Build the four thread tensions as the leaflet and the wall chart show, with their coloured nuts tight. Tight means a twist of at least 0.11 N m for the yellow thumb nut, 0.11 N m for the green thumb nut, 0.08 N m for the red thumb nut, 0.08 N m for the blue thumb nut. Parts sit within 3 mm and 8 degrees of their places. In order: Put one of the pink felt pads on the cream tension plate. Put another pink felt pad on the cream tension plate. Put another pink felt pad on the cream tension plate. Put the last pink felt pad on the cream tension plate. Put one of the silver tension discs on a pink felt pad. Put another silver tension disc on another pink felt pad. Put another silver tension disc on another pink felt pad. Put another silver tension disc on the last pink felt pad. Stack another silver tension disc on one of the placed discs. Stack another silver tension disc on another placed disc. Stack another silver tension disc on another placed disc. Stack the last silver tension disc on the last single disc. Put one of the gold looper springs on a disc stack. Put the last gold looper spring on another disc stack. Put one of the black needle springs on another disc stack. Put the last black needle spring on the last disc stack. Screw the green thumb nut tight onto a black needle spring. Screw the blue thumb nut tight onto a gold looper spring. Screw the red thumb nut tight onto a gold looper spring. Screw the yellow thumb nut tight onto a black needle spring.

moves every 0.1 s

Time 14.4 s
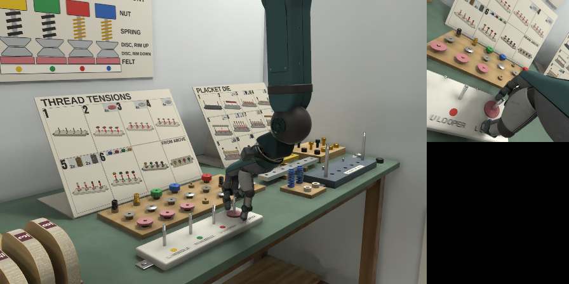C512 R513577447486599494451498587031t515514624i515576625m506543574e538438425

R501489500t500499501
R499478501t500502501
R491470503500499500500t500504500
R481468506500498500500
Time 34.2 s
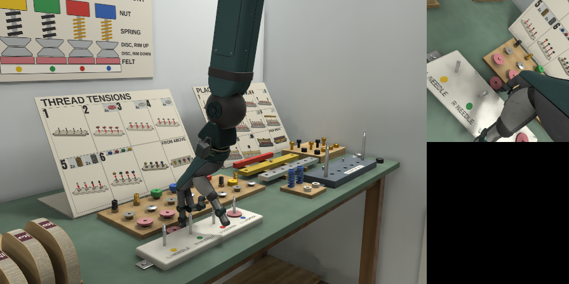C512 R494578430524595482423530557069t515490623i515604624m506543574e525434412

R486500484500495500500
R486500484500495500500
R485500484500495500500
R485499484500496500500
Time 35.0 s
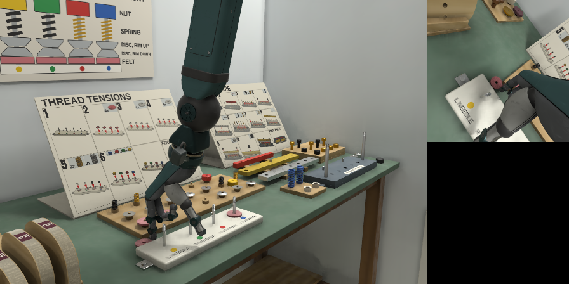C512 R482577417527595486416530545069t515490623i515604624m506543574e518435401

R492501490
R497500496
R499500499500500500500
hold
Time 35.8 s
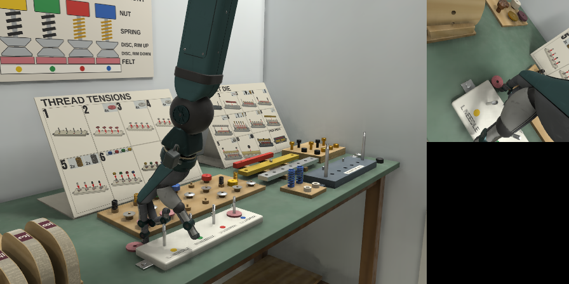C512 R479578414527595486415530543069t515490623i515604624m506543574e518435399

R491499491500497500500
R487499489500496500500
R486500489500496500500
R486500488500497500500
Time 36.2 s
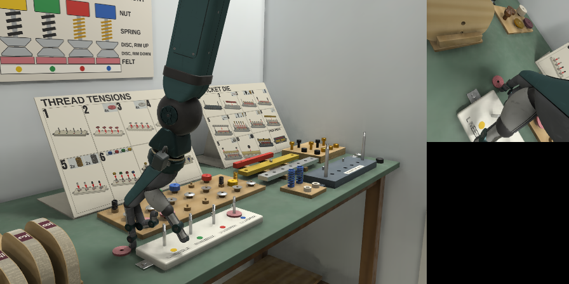C512 R475577410528595488413530539069t515490623i515604624m506543574e516436396

R486500487500497500500
R487501488500497500500
R489500490500497500500
R494496495
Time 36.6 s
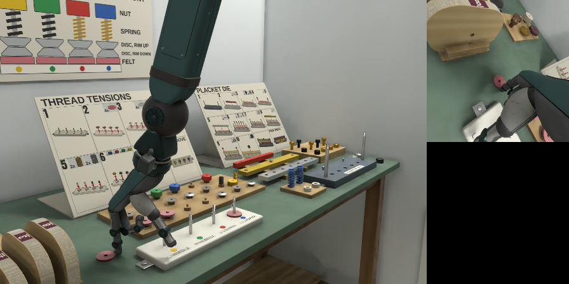C512 R469577405529595489411531535069t515490623i515604624m506543574e515438392

R499492499
R501486501
R500481501
R498477500
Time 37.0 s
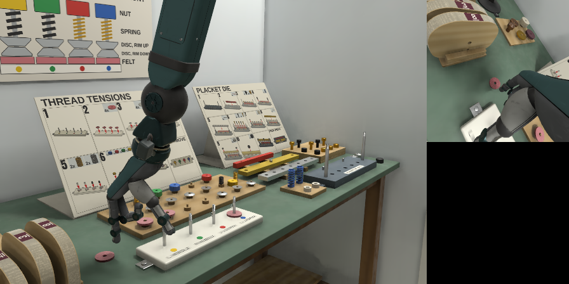C512 R469571406528595489411530535069t515490623i515604624m506543574e514432392

R497476499500499500500
R498484499
R499494500
hold
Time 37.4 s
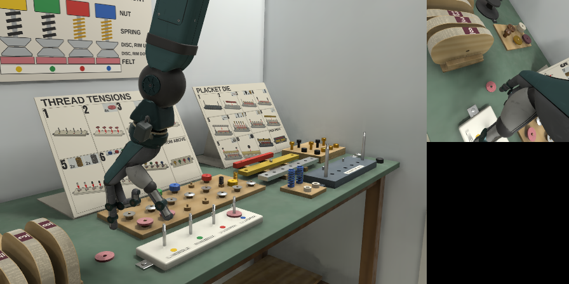C512 R468565405528595489411530534069t515490623i515604624m506543574e513426392

R500500500
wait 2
Rt500499500
Rt500498500i500501500
hold
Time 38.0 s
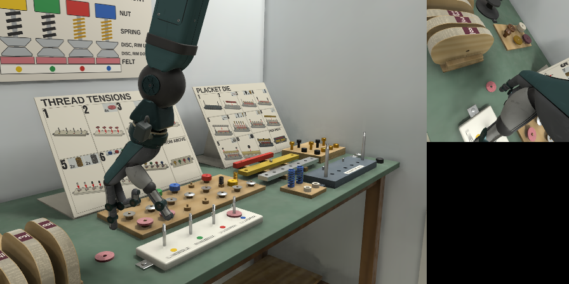C512 R468565405528595489411530534070t515488623i515604624m506543574e513426392

Ri500501500
hold
hold
hold
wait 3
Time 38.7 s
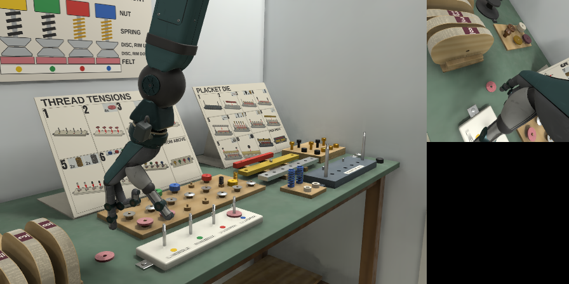C512 R468565405528595489411530534071t515488623i515605624m506543574e513426392

R492499500501501504500t500511501i500486501
R483498501502502508500t500514501i500484499
R476501502503502512500t500513501i500486496
R471507504503503515500i501486483
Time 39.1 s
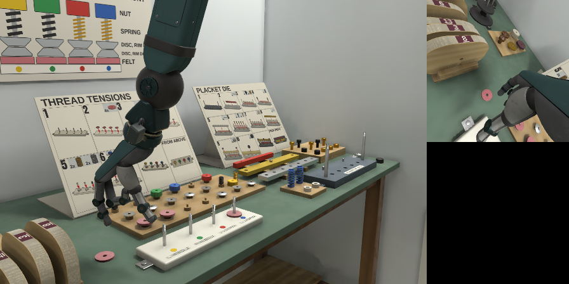C512 R461565406518598491409520537051t515500624i515588623m506543574e513427391

R474518506503503515500i501488484
R480527508503503514500i501492489
R490530507502502510500t500500497
R497526504t500505492
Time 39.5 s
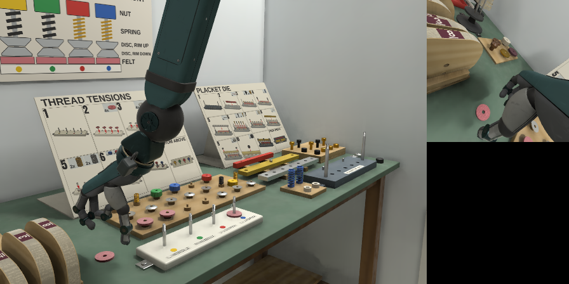C512 R452573409501600495409503540041t515504625i516576608m506543574e515442390

R500515502501500502500t501511484
R501505501t501511484
Rt500506495i500499500
Rt499498504i500497499m500500497
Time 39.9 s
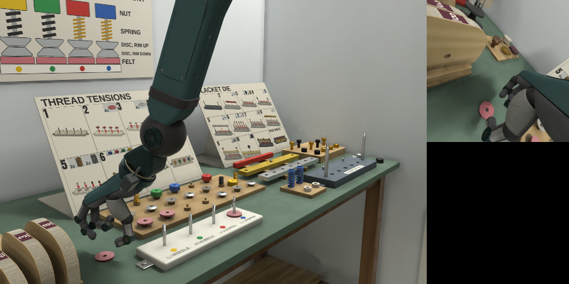C512 R452579409498600496409500541028t516516610i516575607m506543574e516447390

R500500500t500501497i500501500m501500500
Ri500501500m500500501
hold
Rt499498500
Rt500501500
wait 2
R499506499
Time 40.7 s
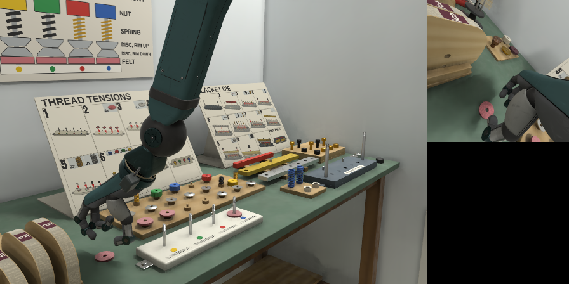C512 R452579409498600496409500541026t516518607i516575607m506543575e516447390

R499511498
R500512498
R500509499
R501506500
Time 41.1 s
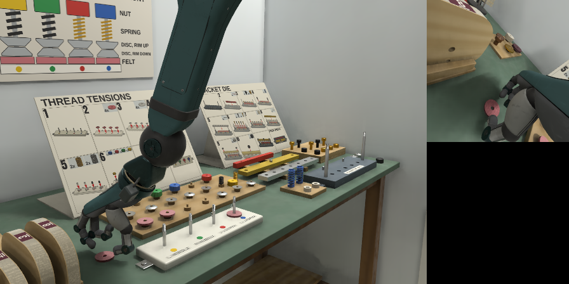C512 R452583409498600496409500540026t516518607i516575607m506543575e517452389

hold
hold
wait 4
R500501500
R500503500
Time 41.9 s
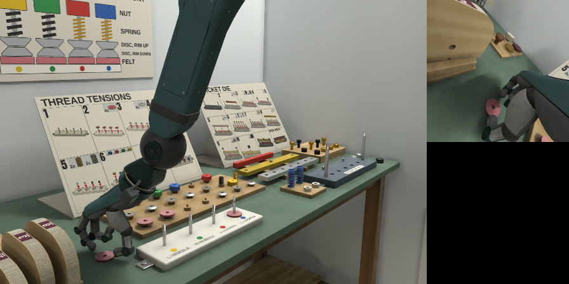C512 R452584409498600496409500541026t516518607i516575607m506543575e518453389

R500504500
R500504500
R500504500
R500504499500500500500
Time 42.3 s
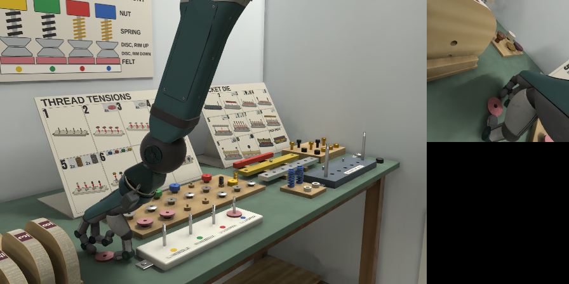C512 R452586409498600496409500541026t516518606i516575607m506543575e518455389

R500500500
hold
hold
hold
hold
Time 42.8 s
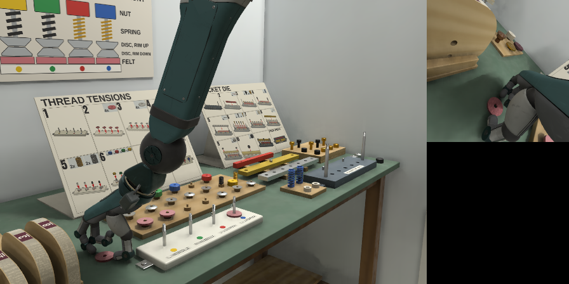C512 R452586409498600496409500541026t516519606i516575607m506543575e518455389

hold
Rt500502500i500498501
Rt500505500i500495501
hold
R501501500i501495500
Ri501495500
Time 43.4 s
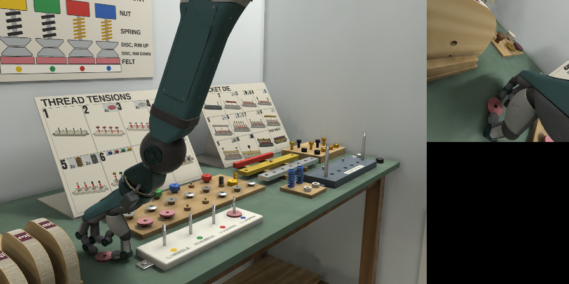C512 R451586409498600496409500541019t516523607i517571608m506543575e518455389

Ri501495500
Rt501503500i500495500
Rt501500499i500499499m500500499
Rt500502499i500498499m500500497
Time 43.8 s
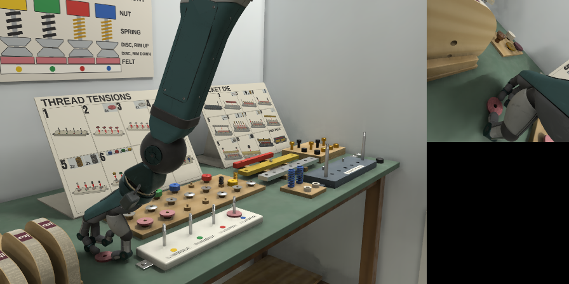C512 R452586409498600496409500541017t517523607i517567608m506543574e518455389

R500501500
R500501500t500504499i501496499m500500497
Rm500500497
Rt500503499m500500497
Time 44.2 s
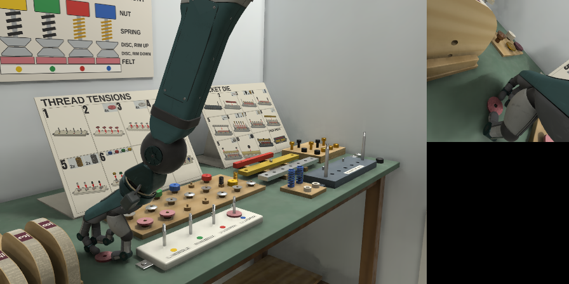C512 R452586409498600496409500541016t517524607i517567607m506543571e518455389

Rm500500497
R499501500
Rm500500497
R500500500
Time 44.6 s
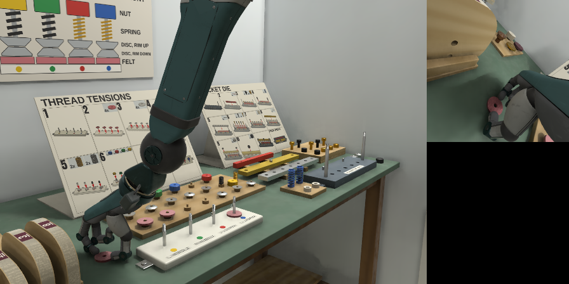C512 R452586409498600496409500541016t517524607i518567608m506544567e518455389

hold
R500501500m500501498
hold
hold
R500497500
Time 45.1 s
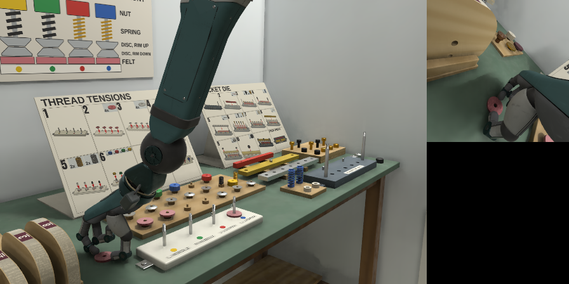C512 R452586408498600496409500540016t517525607i518567608m506545564e518455389

R501493500
R500491500
R500490500
R500489499
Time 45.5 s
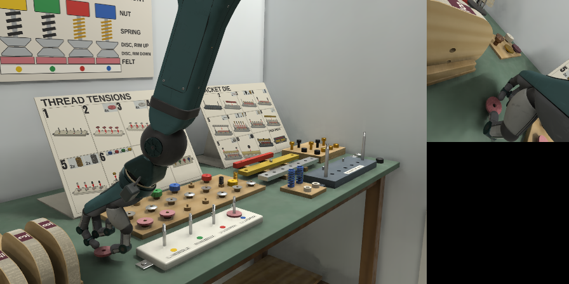C512 R452582408498600496409500540016t517525607i518567608m506545564e517451389

R500490499
R500494500
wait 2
R500500500
R500499500
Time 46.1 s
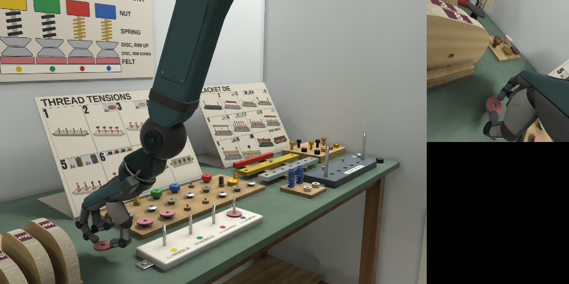C512 R452580408498600496409500540016t517525607i518567608m506545564e516448389

R500496500
R500493501
R500486501
R500479500
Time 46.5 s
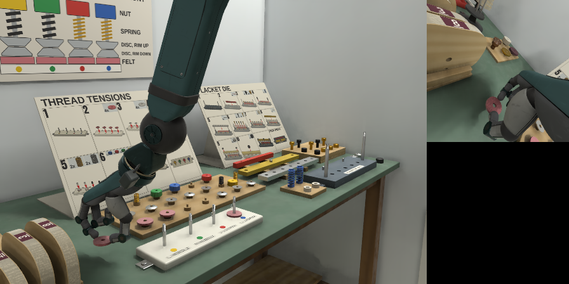C512 R452576409498600496409500541016t517525607i518567608m506545564e515444390

R507472499499501500500
R517471500499502500500
R532479504499503499500
R544491507500504499500
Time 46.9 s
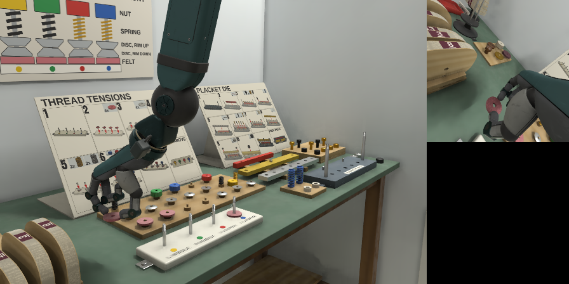C512 R459565409498600495410500543016t517525607i518567608m506545564e514429392

R546502508500505500500
R541509508500505500500
R531511507
R521509506501502499500
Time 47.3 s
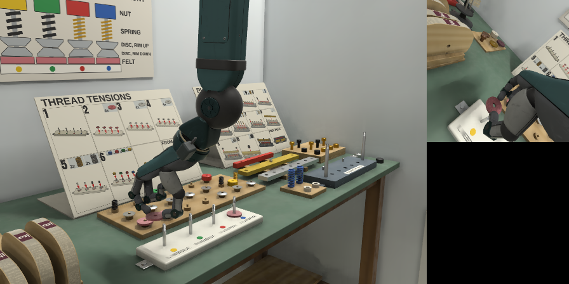C512 R475567411497600495413500549016t517525607i518567608m506545564e516428398

R511505504
hold
hold
hold
hold
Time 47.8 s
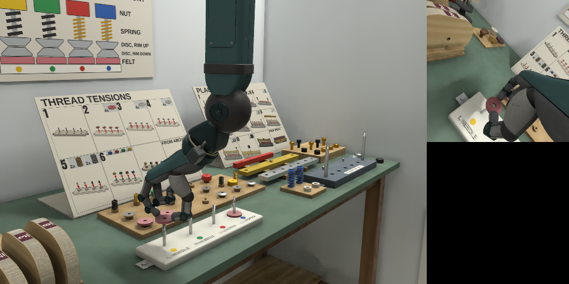C512 R479569413498600496413500550016t517525607i518567608m506545564e517429399

hold
hold
R499501500
R498502500
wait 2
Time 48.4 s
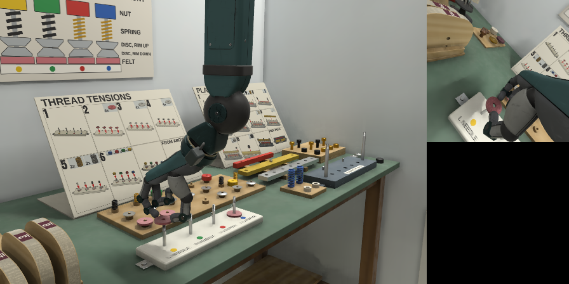C512 R478570413498600496413500549016t517525607i518567608m506545564e517430399

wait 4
R501500499499501501500
R501501499499502501500
hold
hold
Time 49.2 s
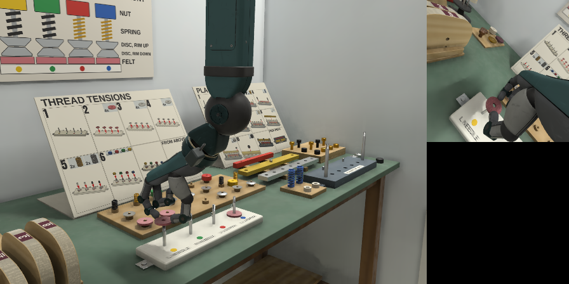C512 R479570412497600495414500551016t517525607i518567608m506545564e517430399

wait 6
R500501500
R500502500
R500502499
R500502500e500502500
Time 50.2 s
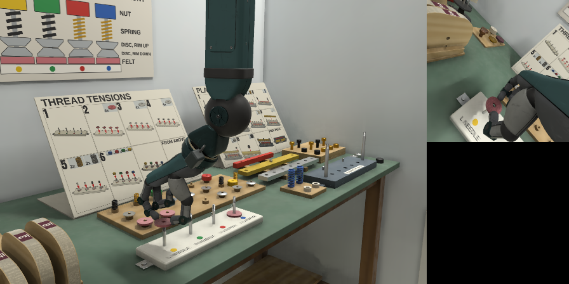C512 R479571412497600495414500551016t517525607i518567608m506545564e517431399

R500503500e500503500
R500503500e500503500
R500503500e500503500
R500504500e500504500
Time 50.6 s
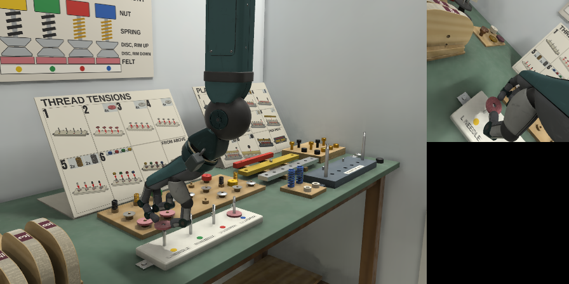C512 R479572412497600495414500551016t517525607i518567608m506545564e517432399

R500504500e500504500
R500504500e500504500
R500505500e500505500
R500505500e500505500
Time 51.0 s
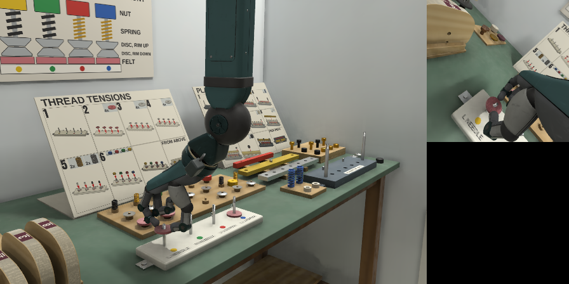C512 R479574412497600495414500551016t517525607i518567608m506545564e517434399

R500505500e500505500
R500505500e500505500
R500506500e500506500
R500505500e500505500
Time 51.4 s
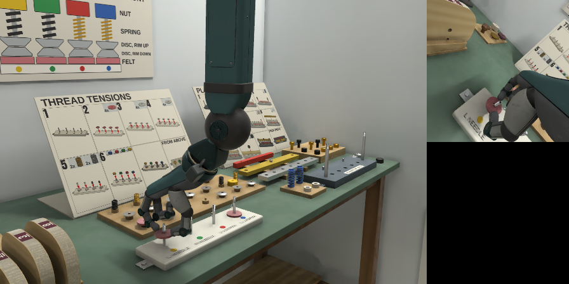C512 R478576412497600495414500551016t517525607i518567608m506545564e517436399

R500505500e500505500
R500505500e500505500
R500505500e500505500
R500504500e500504500
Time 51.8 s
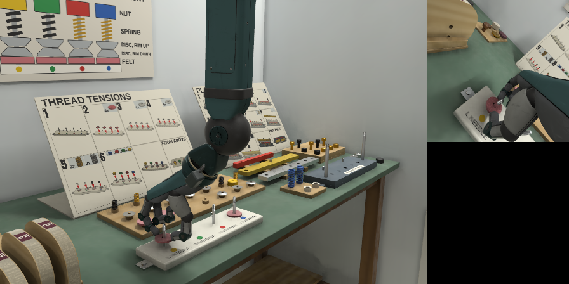C512 R478578412497600495414500551016t517525607i518567608m506545564e517438399

R500504500e500504500
R500504500e500504500
R500504500e500504500
R500503500e500503500
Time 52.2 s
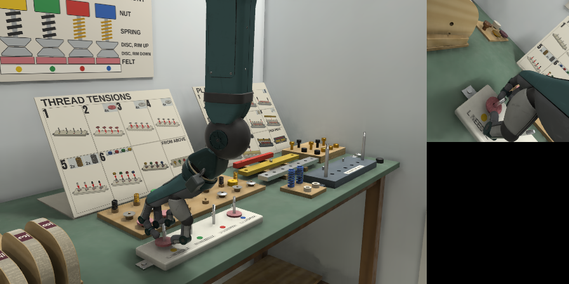C512 R478580412497600495414500551016t517525607i518567608m506545564e517440399

R500503500e500503500
R500503500
hold
R500501500e500501500
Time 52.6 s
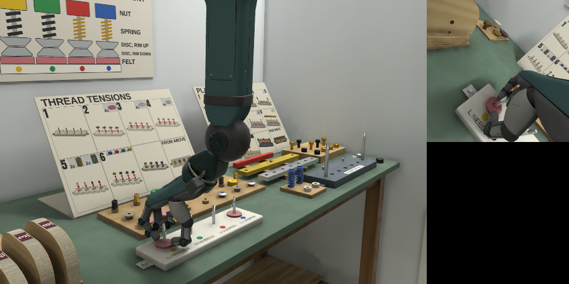C512 R478581412497600495414500551016t517525607i518567608m506545564e517441399

hold
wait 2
Ri500497499
Rt500501500i500499500
Rt500498500i500502500
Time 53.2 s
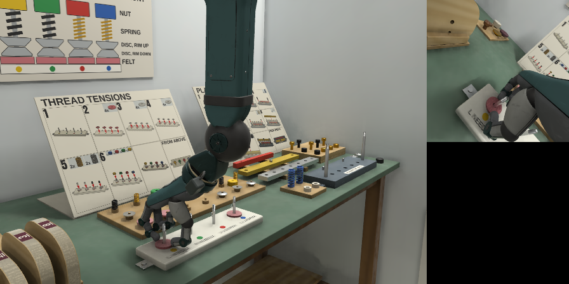C512 R478581412497600495414500551016t517525607i517567608m506545564e517441399

R500499500t500496501i500504500
R500494501t499493501i499508500m500500501
R500487501500501500500t499494500i499508500m500499505
R501481500t499496499m500500506
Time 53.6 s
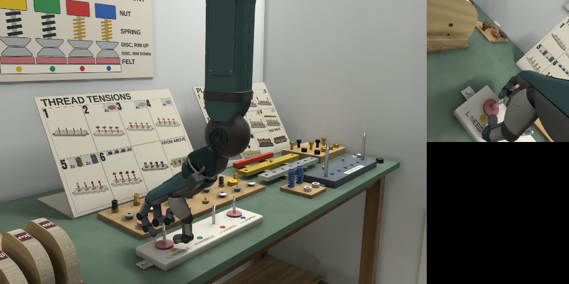C512 R478578412497600495414500551025t516519607i517574608m506544566e517438399

R502477500m500500506
R501477500m500500505
R499480500
R499489500m500500502
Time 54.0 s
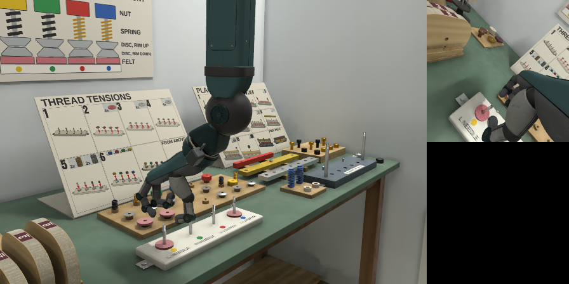C512 R479569413497600495414500551028t516517607i517577608m506544573e517429399

Rm500500501
hold
R500500500500500500500
hold
Rt501498504i499503505
Rt502491512i498512514
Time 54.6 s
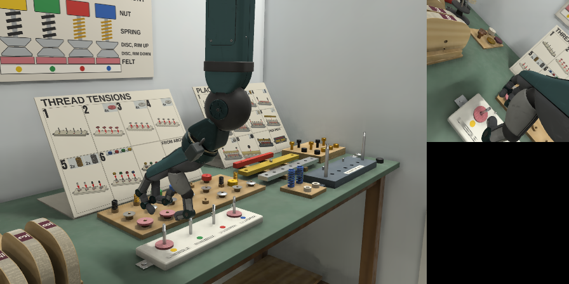C512 R479568413497600495414500551031t516516609i516579612m506544574e517428399

Rt501482516i498522515
Rt496475511i500523508
Rt498481504i501514502
Rt500490500i501506500
